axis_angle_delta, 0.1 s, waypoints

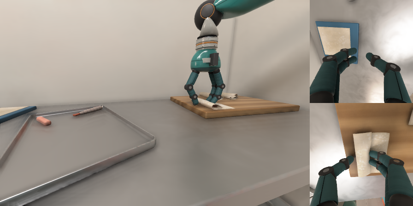R 498 -292 887, 0 -3 -100, -10 -99 3, 36, tips 0 -27 145, 12 26 147, -12 26 147. L 507 308 936, 19 0 -98, -98 1 -19, 21, tips 0 20 145, 12 -19 146, -12 -18 147. Base. Head -18 12. Camera 184 -29 958, 93 -30 -21, -31 -95 0

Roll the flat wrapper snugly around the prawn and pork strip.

right position: 0.0 0.0 0.0; rotation: -0.39 0.89 -0.25 0.1; gripper: 3.5; thumb: 0.0 0.2 0.0; index: 0.0 -0.3 0.0; middle: 0.0 -0.3 0.0
left position: 0.0 0.0 0.0; rotation: 0.04 -0.05 -1.00 0.5; gripper: 2.2; thumb: 0.0 0.0 0.0; index: 0.0 0.0 0.0; middle: 0.0 0.0 0.0
base: 0.0 0.0 0.0
